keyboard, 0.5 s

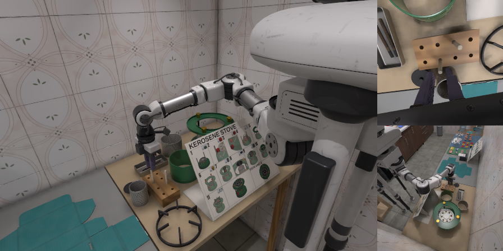R -181 532 699, 0 100 0, 67 0 -74, 22. Base. Camera 671, -2 45 89, 100 5 0

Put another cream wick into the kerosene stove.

> a1 f17 s1 x5
